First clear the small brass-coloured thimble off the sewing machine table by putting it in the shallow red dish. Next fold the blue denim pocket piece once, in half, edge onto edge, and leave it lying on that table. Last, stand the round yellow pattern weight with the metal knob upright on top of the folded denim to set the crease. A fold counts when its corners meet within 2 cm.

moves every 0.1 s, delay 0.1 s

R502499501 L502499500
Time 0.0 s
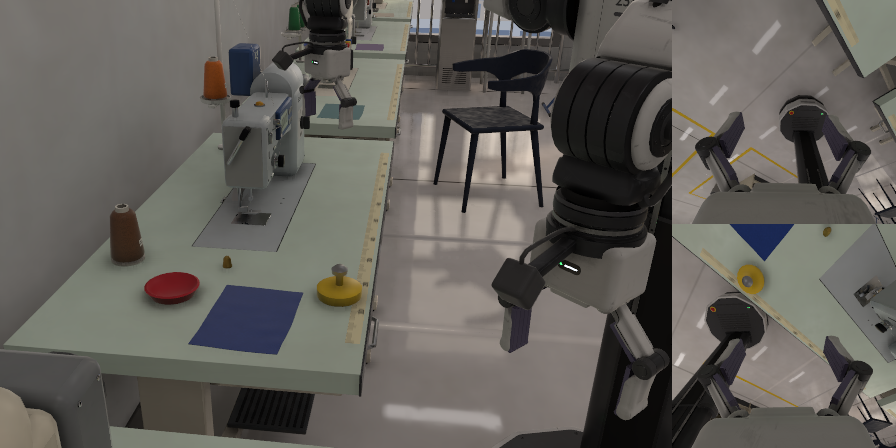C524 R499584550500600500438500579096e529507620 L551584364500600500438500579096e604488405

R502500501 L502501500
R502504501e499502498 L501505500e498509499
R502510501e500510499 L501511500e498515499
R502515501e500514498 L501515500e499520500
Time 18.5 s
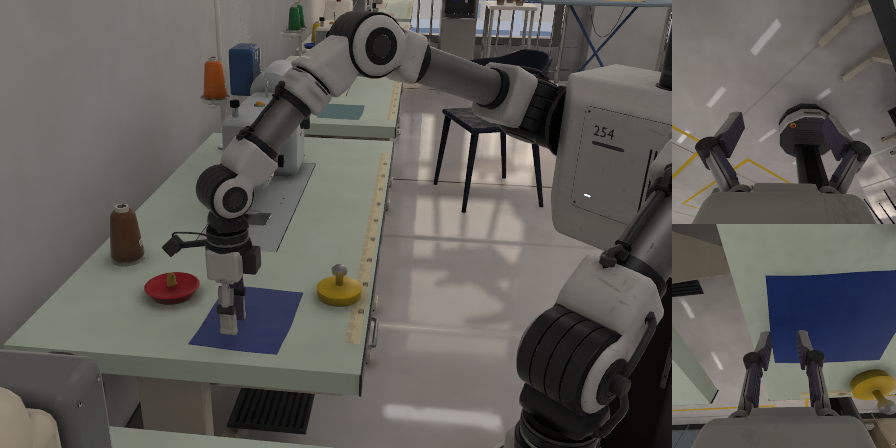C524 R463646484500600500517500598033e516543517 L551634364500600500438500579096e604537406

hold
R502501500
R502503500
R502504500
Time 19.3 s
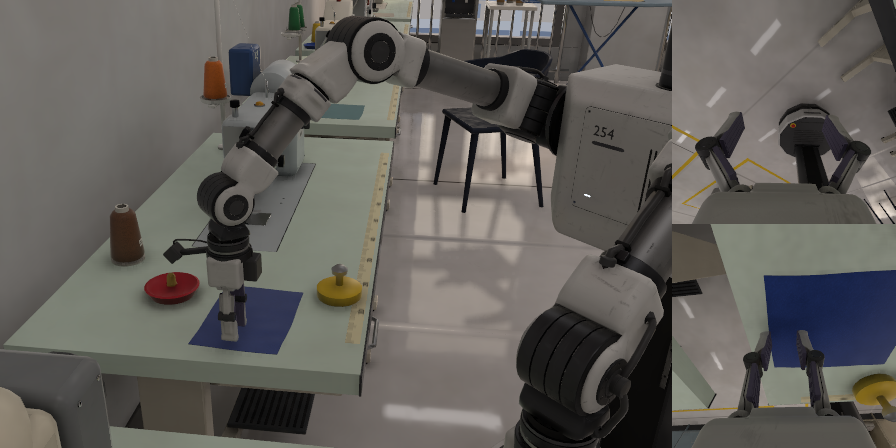C524 R463650484501600500517500598033e515545517 L551634364500600500438500579096e604537406

R503508501
R502508501
R502506500
R502504500
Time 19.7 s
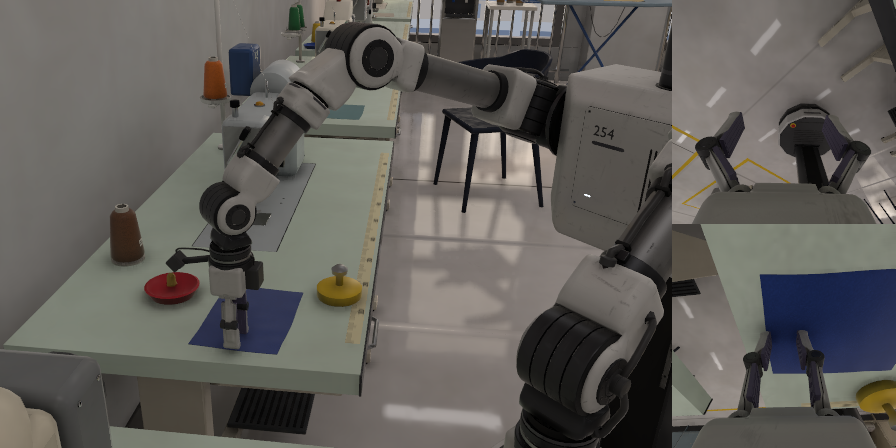C524 R464654484501600500517500598033e515547516 L551634364500600500438500579096e604537406

R502503500
hold
hold
hold
R501503500499500500495
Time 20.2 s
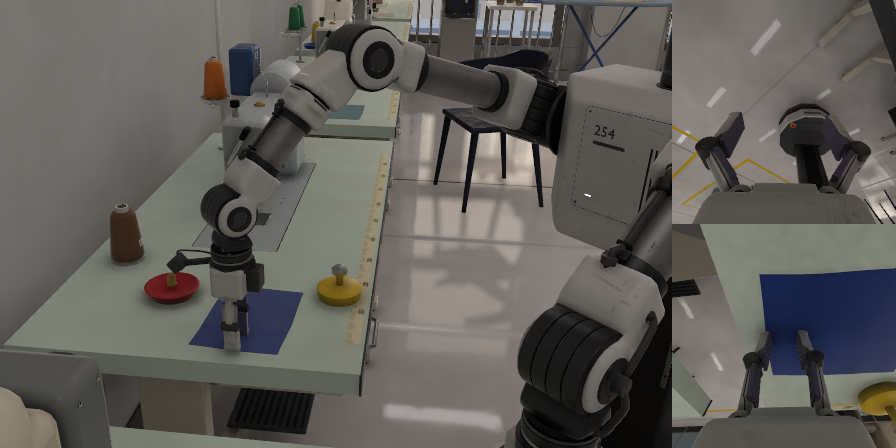C524 R464654484500600500517500598033e515548516 L551634364500600500438500579096e604537406

hold
hold
hold
R501503501500500500496
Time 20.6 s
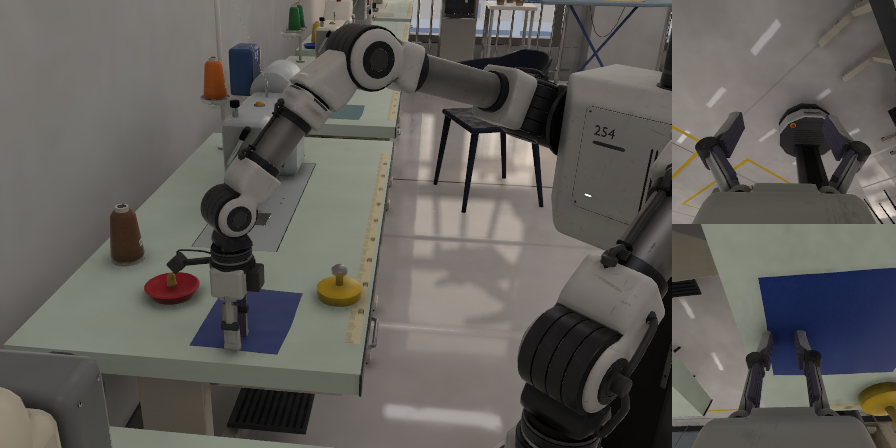C524 R464654484500600499517501598028e514548516 L551634364500600500438500579096e604537406

hold
hold
hold
R502503501500500500496
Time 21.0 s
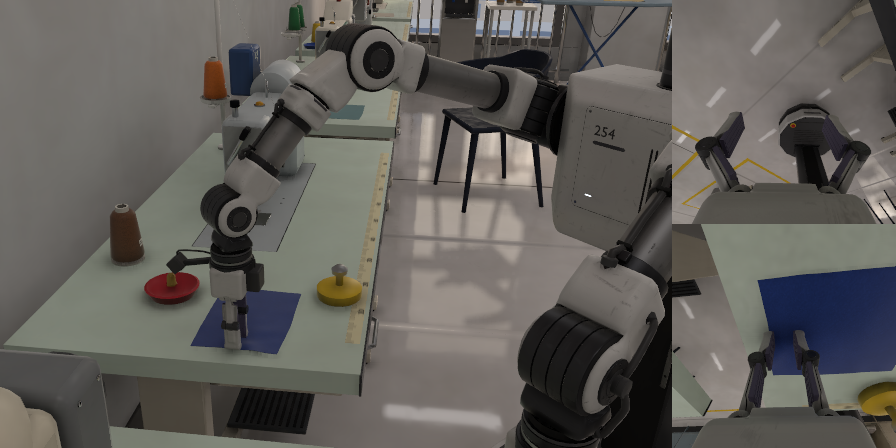C524 R464654484500600500517500598024e515548516 L551634364500600500438500579096e604538405

hold
hold
hold
R501503501500500500495
hold
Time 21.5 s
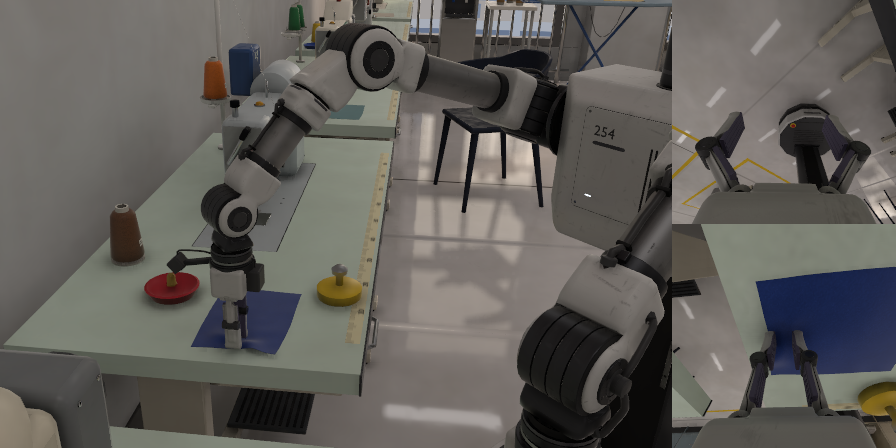C524 R464654484500600500517500598021e515547516 L551634364500600500438500579096e604537406

hold
hold
R501503501499500499495
hold
